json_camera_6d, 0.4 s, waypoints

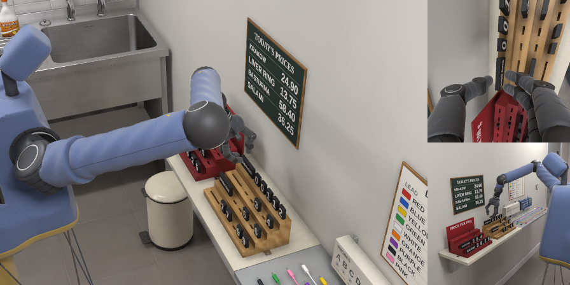R 103 37 2096, 38 65 66, -84 53 -5, 22, tips 0 -23 177, 15 21 178, -15 21 178. Base. Camera 1449, 1 -82 -58
{"arm": {"position": [0.103, 0.037, 2.096], "rotation": [0.382, 0.541, -0.749, -0.844, 0.534, -0.045], "gripper": 0.022, "thumb": [0.000, -0.023, 0.177], "index": [0.015, 0.021, 0.178], "middle": [-0.015, 0.021, 0.178]}, "base": [0.000, 0.000, 0.000]}

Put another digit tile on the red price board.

{"arm": {"position": [0.152, 0.080, 2.057], "rotation": [0.380, 0.537, -0.753, -0.844, 0.535, -0.044], "gripper": 0.023, "thumb": [0.000, -0.024, 0.177], "index": [0.015, 0.021, 0.178], "middle": [-0.015, 0.021, 0.178]}, "base": [0.000, 0.000, 0.000]}
